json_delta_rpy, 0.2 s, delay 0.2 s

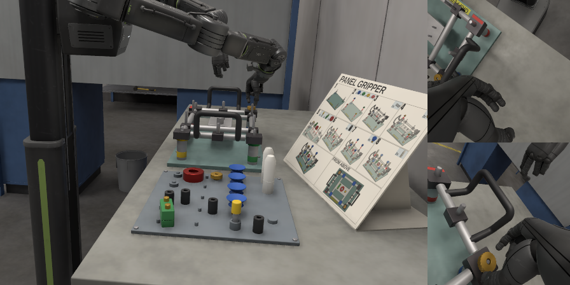R 548 129 121, 0 0 -100, -28 96 0, 23, tips 13 14 105, 13 64 105, 5 36 63, -8 34 55, -18 33 50. L 452 348 202, 29 66 -69, 9 70 71, 32, tips 12 -17 104, 20 -61 106, 5 -62 105, -8 -34 55, -18 -33 50. Base. Camera 280 -1235 364, 10 96 -28, 100 -9 5

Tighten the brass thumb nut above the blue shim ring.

{"right": {"position": {"x": 0.3, "y": 0.5, "z": -3.0}}}
